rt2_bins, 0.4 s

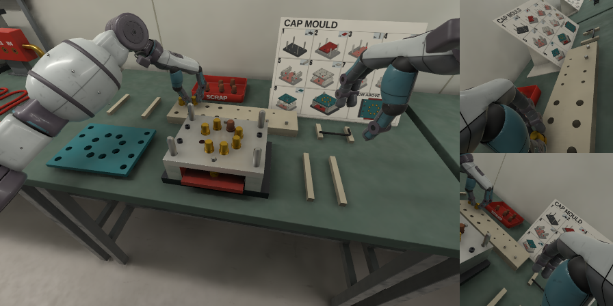R 605 -218 193, 12 2 -99, 98 15 12, 70, tips 22 13 153, 33 103 155, 9 103 154. L 883 168 59, 7 -10 -99, -55 83 -12, 9, tips 22 -43 153, 34 -72 154, 9 -73 154. Base. Camera 260 5 412, 71 4 -70, 6 -100 0

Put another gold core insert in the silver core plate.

0 128 128 128 128 128 128 104 128 128 128 128 128 128 128 128 128 123 127 174 128 128 120 255 129 125 127 128 128 128 128 130 127 128 128 128
